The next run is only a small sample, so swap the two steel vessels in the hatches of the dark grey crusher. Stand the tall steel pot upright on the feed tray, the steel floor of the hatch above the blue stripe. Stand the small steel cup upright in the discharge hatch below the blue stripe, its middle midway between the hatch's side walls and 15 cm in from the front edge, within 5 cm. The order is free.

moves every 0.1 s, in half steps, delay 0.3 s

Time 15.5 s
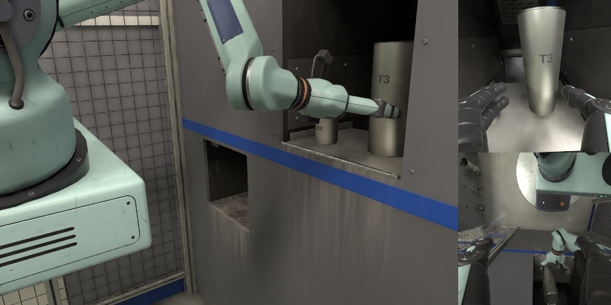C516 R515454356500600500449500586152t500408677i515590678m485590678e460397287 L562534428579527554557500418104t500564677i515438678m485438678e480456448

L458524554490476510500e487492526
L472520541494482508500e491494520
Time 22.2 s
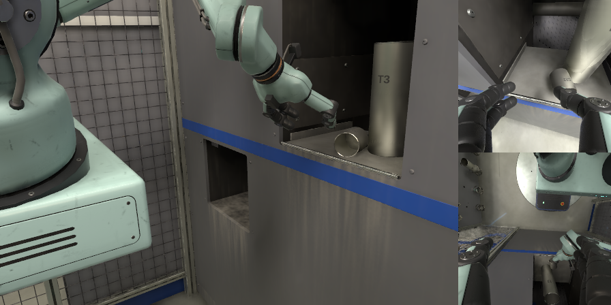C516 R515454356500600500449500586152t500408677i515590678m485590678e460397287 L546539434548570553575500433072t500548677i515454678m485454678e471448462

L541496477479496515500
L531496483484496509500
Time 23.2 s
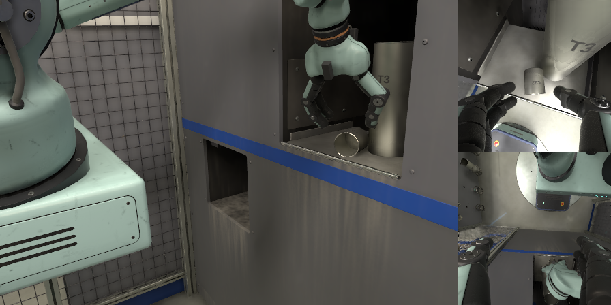C516 R515454356500600500449500586152t500408677i515590678m485590678e460397287 L559537427531587539578500437072t500548677i515454678m485454678e476455459

L510536512500498500500t500499500i500501500m500501500
L513540515t500497500i500502500m500502500
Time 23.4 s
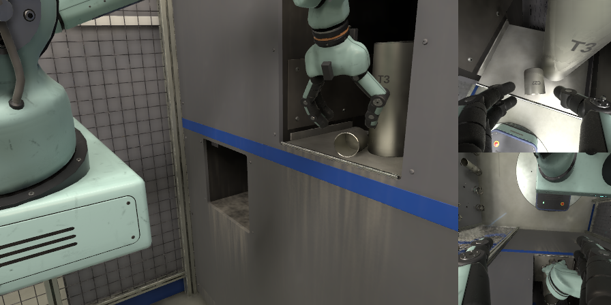C516 R515454356500600500449500586152t500408677i515590678m485590678e460397287 L559539427531587539578500437072t500548677i515454678m485454678e476456459

L511542514t500499500i500501500
L511540516t500499500e504528510
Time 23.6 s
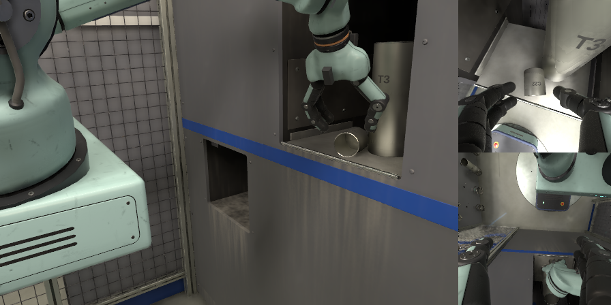C516 R515454356500600500449500586152t500408677i515590678m485590678e460397287 L560541428531587539578500438068t500546677i515455678m485455678e476458459

L509534514t500501500
L506526510
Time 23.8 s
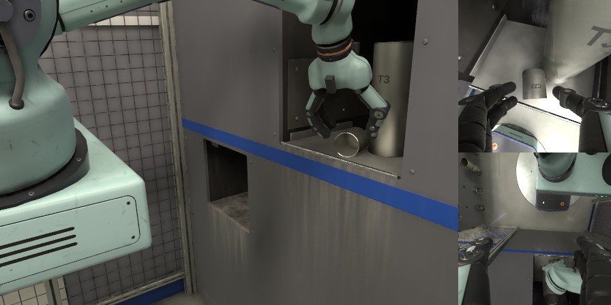C516 R515454356500600500449500586152t500408677i515590678m485590678e460397287 L561546429530587539578501438067t500545677i515456678m485455678e477461460

L502514504
hold
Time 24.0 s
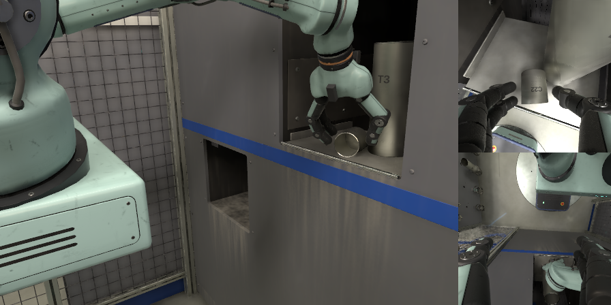C516 R515454356500600500449500586152t500408677i515590678m485590678e460397287 L562549431530587539579501438067t500545677i515456678m485455678e478464460

L500502500
hold
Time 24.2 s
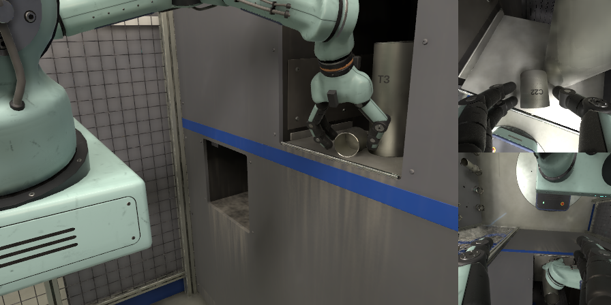C516 R515454356500600500449500586152t500408677i515590678m485590678e460397287 L563551432531587539579500438068t500546677i515456678m485455678e478465461

hold
Lt500497500i500504500m500503500
Lt500493500i500507500m500507500
Lt500490500i500510500m500510500
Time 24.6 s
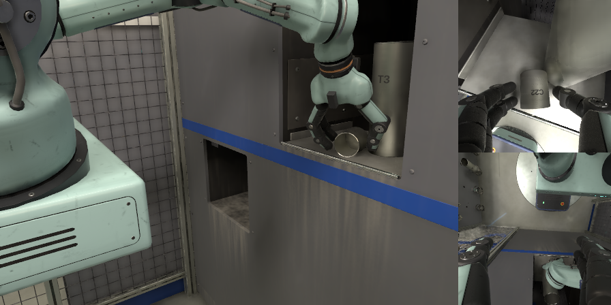C516 R515454356500600500449500586152t500408677i515590678m485590678e460397287 L563551432531587539578500438068t500546677i515456678m485456678e478465461

Lt500489500i500511500m500511500
Lt500496499i500504499m500503500
Lt500491498i500508498m500506499
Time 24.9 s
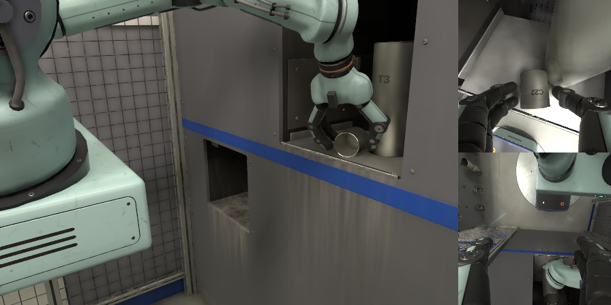C516 R515454356500600500449500586152t500408677i515590678m485590678e460397287 L563551432531587539578500438056t500540677i515462678m485461678e478465461

Lt500484495i500512496m500510497
Lt500483495i500514497m500512497
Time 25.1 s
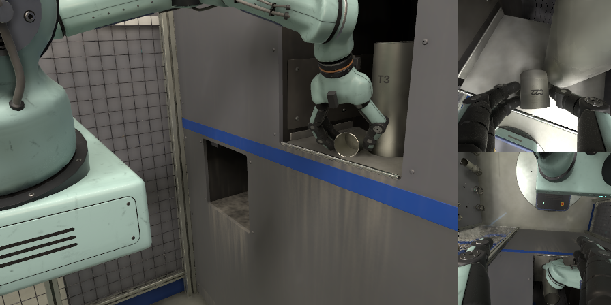C516 R515454356500600500449500586152t500408677i515590678m485590678e460397287 L563551432531587539578500438049t500537677i515465679m485465678e478465461

L498498500t500482495i500515497m500513497
L496490500
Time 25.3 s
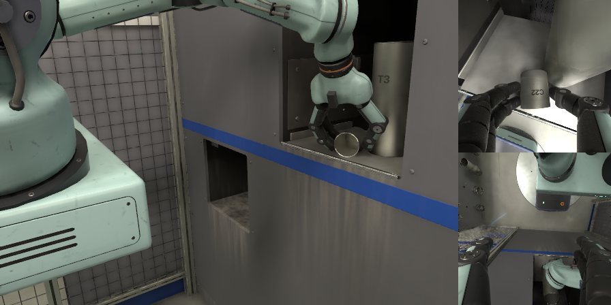C516 R515454356500600500449500586152t500408677i515590678m485590678e460397287 L563551432531587539578500438048t500536676i515465678m485466678e478465461

L494484498
L494484498
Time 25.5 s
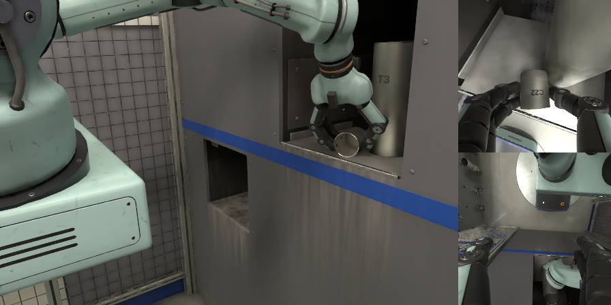C516 R515454356500600500449500586152t500408677i515590678m485590678e460397287 L563551432531587539578500438047t500535676i515465678m485466677e478465461

L496488498500498500500
L498494500
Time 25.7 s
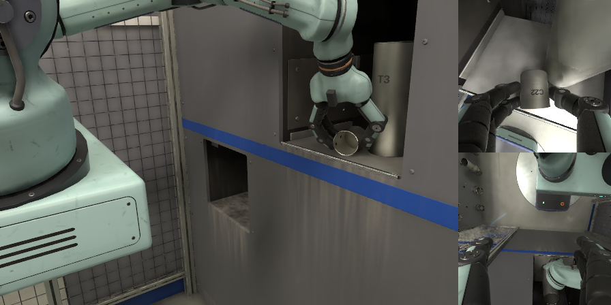C516 R515454356500600500449500586152t500408677i515590678m485590678e460397287 L562549431531587539578500438047t500535676i515466678m485466677e478463461

hold
hold
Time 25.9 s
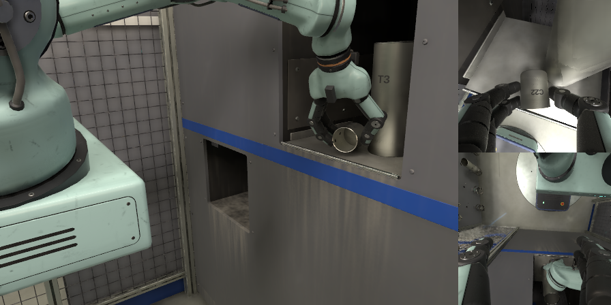C516 R515454356500600500449500586152t500408677i515590678m485590678e460397287 L562548431531587539579500438047t500535676i515466678m485466677e477462461

L486498499502506500500
L468494497506512502500
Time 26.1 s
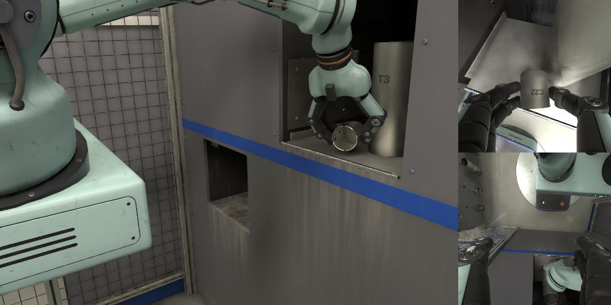C516 R515454356500600500449500586152t500408677i515590678m485590678e460397287 L561547431530587539579500439047t500535676i515466678m485466677e477462461

L444488496510520504500e477468523
L428486495514526505500e471464529
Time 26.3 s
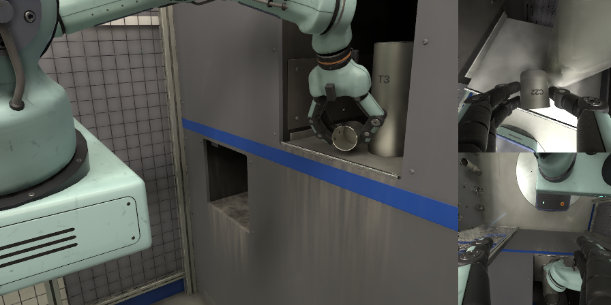C516 R515454356500600500449500586152t500408677i515590678m485590678e460397287 L561547431531587539578501437047t500535676i515466678m485466677e477461461

L416486497516530507500e467458529
L412486497518532509500e467454523
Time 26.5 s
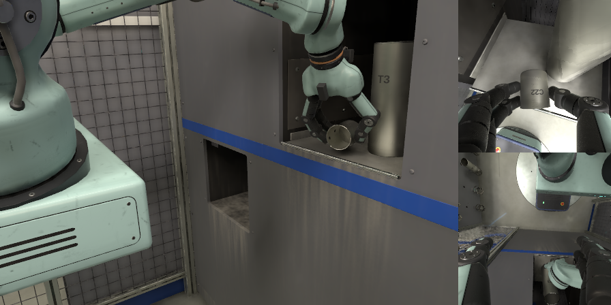C516 R515454356500600500449500586152t500408677i515590678m485590678e460397287 L553545431533585540572505430047t500535676i515466678m485466677e475458464

L414490501520532509500e469458517
L422496505520532511500e471466517
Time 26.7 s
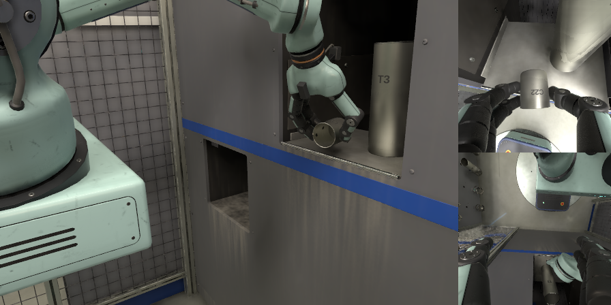C516 R515454356500600500449500586152t500408677i515590678m485590678e460397287 L547544431536584541565509425047t500535676i515466678m485466677e471454467

L431506513520530513500e475476517
L441512520520530513500e479484517
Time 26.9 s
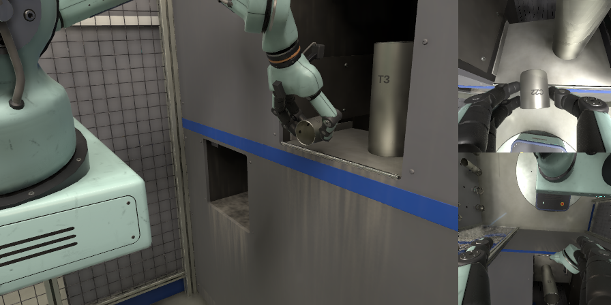C516 R515454356500600500449500586152t500408677i515590678m485590678e460397287 L538543431539582543556516418047t500535676i515466678m485466677e468450470

L451524524522530513500e485498519
L459530532521530515500
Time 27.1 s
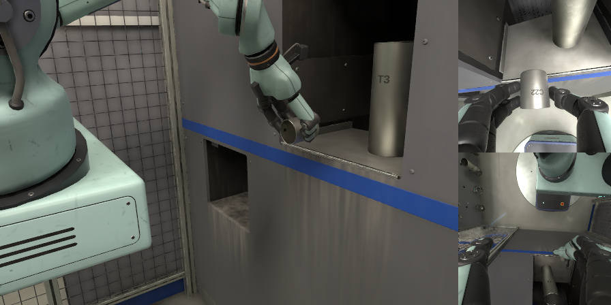C516 R515454356500600500449500586152t500408677i515590678m485590678e460397287 L530543432541580544545524414047t500535676i515466678m485466677e465448472

L465536537521530515500
L469536539521528515500
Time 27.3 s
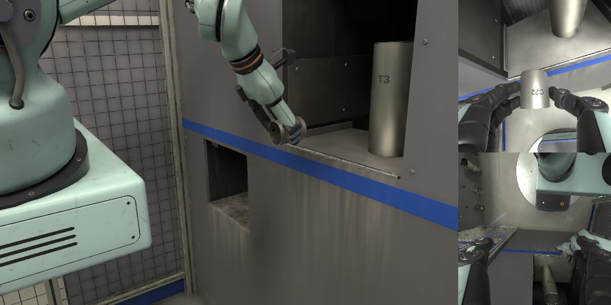C516 R515454356500600500449500586152t500408677i515590678m485590678e460397287 L525545434542579545534532412047t500535676i515466678m485466677e464448474

L471538539521528517500e489520526
L471538539521528517500
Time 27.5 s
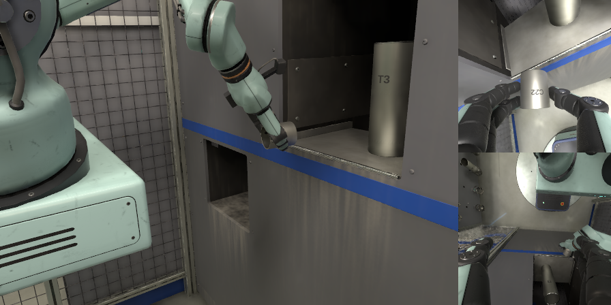C516 R515454356500600500449500586152t500408677i515590678m485590678e460397287 L521548438543577546522541411047t500535676i515466678m485466677e463450477

L471540539521528515500
L471540539521528515500
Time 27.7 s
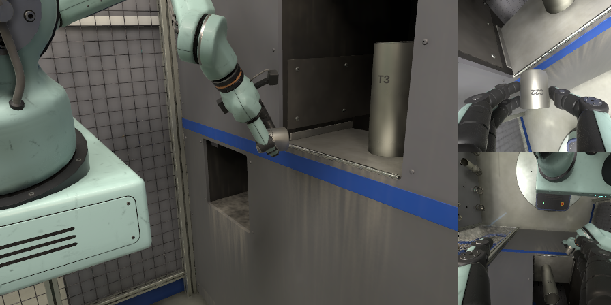C516 R515454356500600500449500586152t500408677i515590678m485590678e460397287 L517553444544576548507551414047t500535676i515466678m485466677e462452479

L471538539521528515500e487522526
L471538539521526517500e487524528
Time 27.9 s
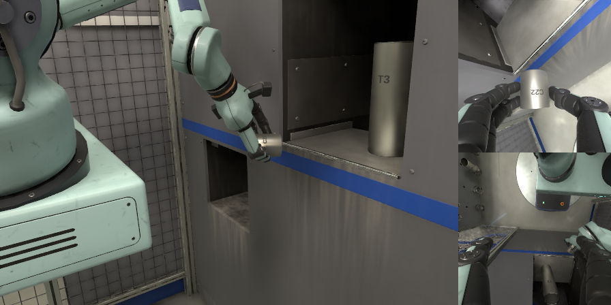C516 R515454356500600500449500586152t500408677i515590678m485590678e460397287 L514557448545574550495557418047t500535676i515466678m485466677e461455482

L470540541521526517500
L468540541521526517500
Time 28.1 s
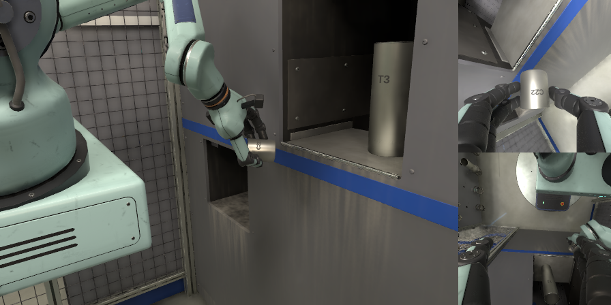C516 R515454356500600500449500586152t500408677i515590678m485590678e460397287 L512560451546573551486562423047t500535676i515466678m485466677e460458484

L468542543521526515500
L468544545521526517500e483526525
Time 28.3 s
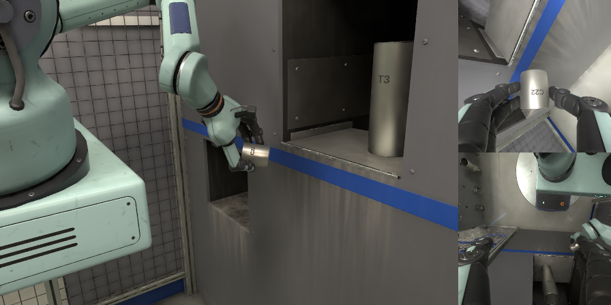C516 R515454357500600500449500586152t500408677i515590678m485590678e460397287 L509564455546572552475567430047t500535676i515466678m485466677e459461487

L470548547523526517500
L470550551523526517500
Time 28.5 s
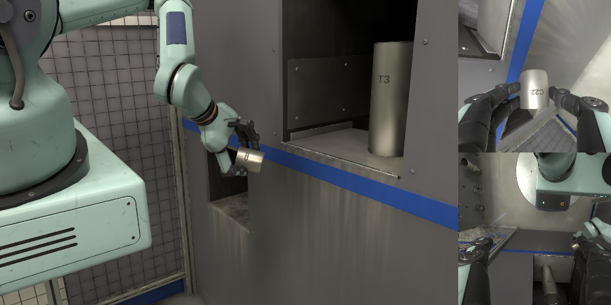C516 R515454356500600500449500586152t500408677i515590678m485590678e460397287 L505569461547570553462571440047t500535676i515466678m485466677e458463489

L468552553523526517500e479528527
L468554557523526517500
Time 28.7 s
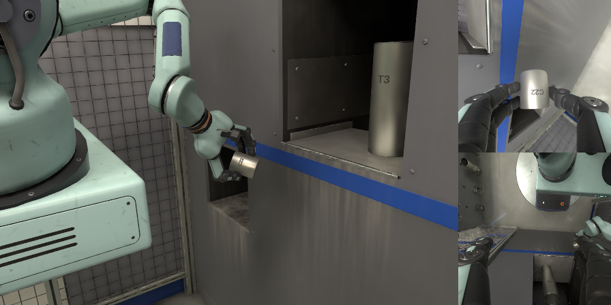C516 R515454357500600500449500586152t500408677i515590678m485590678e460397287 L503573465548569555455572448047t500535676i515466678m485466677e456467492

L468558561523524517500
L468560563523524517500
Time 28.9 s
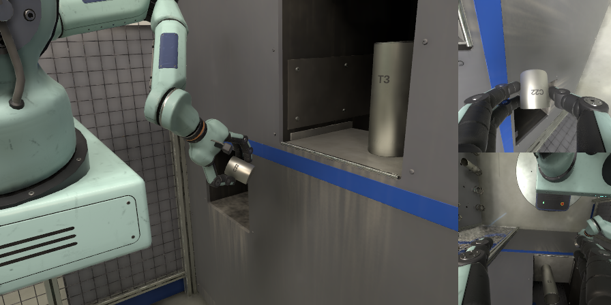C516 R515454356500600500449500586152t500408677i515590678m485590678e460397287 L499580472549567556443573462047t500535676i515466678m485466677e454471495

L468562565523524517500e481530519
L466566567523524517500e479534521
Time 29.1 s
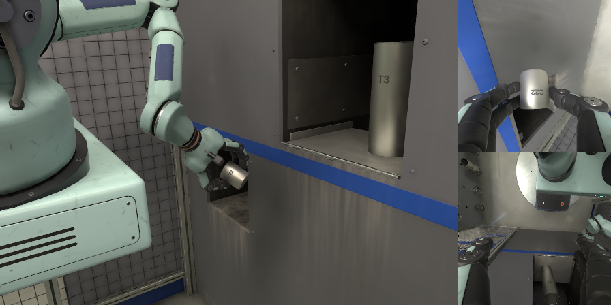C516 R515454357500600500449500586152t500408677i515590678m485590678e460397287 L496584477550565557438573471047t500535676i515466678m485466677e453475497

L465570569523524519500e483536515
L465570573523524519500
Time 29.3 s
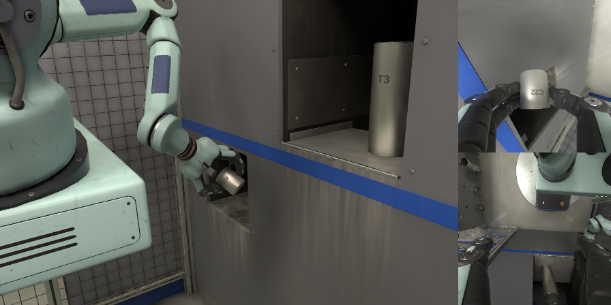C516 R515454356500600500449500586152t500408677i515590678m485590678e460397287 L492592486551563559430570487047t500535676i515466678m485466677e451479499

L467568573523522519500
L469568573525522517500
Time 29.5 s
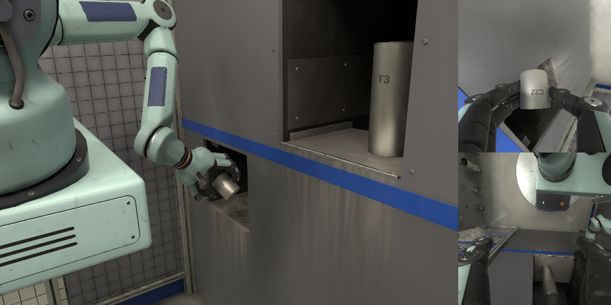C516 R515454357500600500449500586152t500408677i515590678m485590678e460397287 L489598492552561559426567496047t500535676i515466678m485466677e449484501

L479564571525522519500
L493558570523520519500
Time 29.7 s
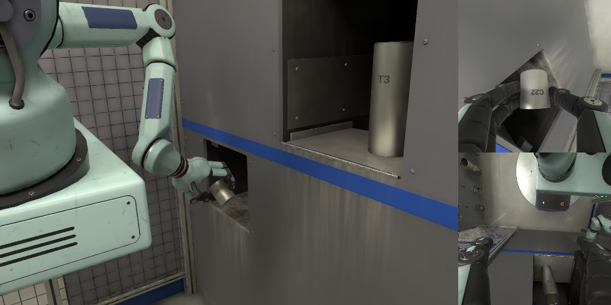C516 R515454356500600500449500586152t500408677i515590678m485590678e460397287 L486605499553560560421561508047t500535676i515466678m485466677e449488501

L515546569523520519500
L531538569523520521500
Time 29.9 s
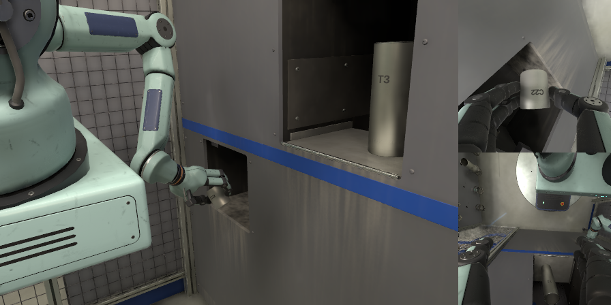C516 R515454357500600500449500586152t500408677i515590678m485590678e460397287 L484614509555557562418553524047t500535676i515466678m485466677e449493501

L552528568523522521500
L568522567523520521500
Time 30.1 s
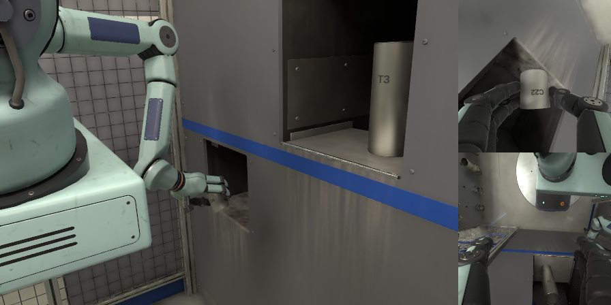C516 R515454356500600500449500586152t500408677i515590678m485590678e460397287 L485617515555555562418547531047t500535676i515466678m485466677e452496499

L580518565523520521500
L586514565523520523500e544504456
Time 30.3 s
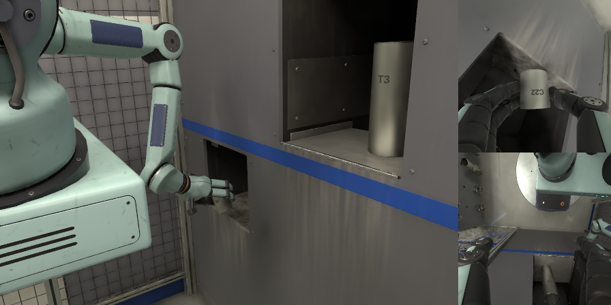C516 R515454356500600500449500586152t500408677i515590678m485590678e460397287 L490620522556554563417538542047t500535676i515466678m485466677e456497495

L584512563523518523500e535510461
L580512561521516521500e531520463
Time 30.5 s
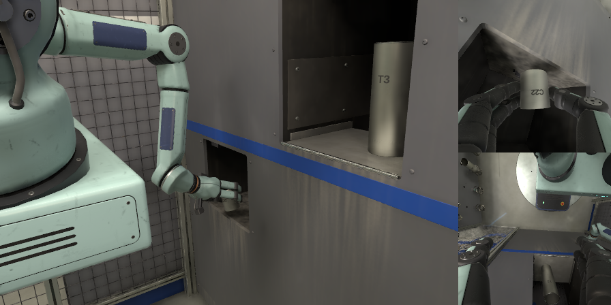C516 R515454356500600500449500586152t500408677i515590678m485590678e460397287 L498623529557552563419527551047t500535676i515466678m485466677e461499491

L568512553517514517500
L555512540514512513500
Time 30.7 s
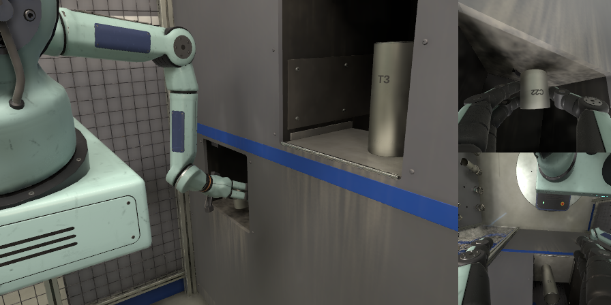C516 R515454356500600500449500586152t500408677i515590678m485590678e460397287 L508624536558552563421516559047t500535676i515466678m485466677e464501486

L533516523510508508500
L518520511506504504500
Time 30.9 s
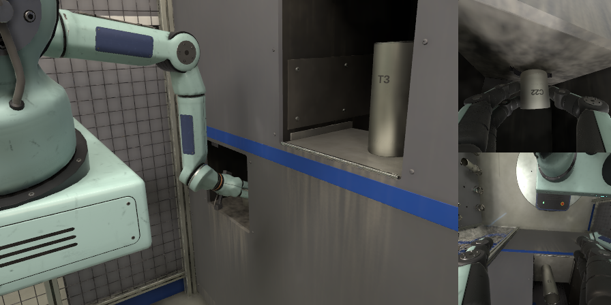C516 R515454356500600500449500586152t500408677i515590678m485590678e460397287 L515625542558551564424506564047t500535676i515466678m485466677e467504483

L504526502
L500524502
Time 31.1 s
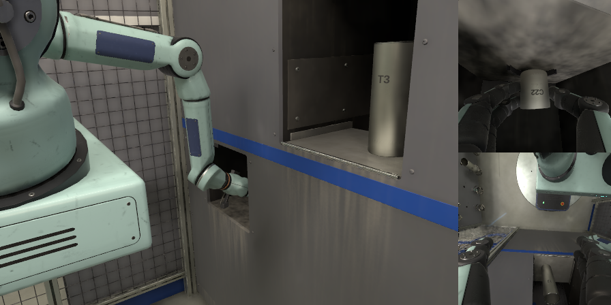C516 R515454356500600500449500586152t500408677i515590678m485590678e460397287 L519626545559550564426501567047t500535676i515466678m485466677e468507481

L498516500
hold
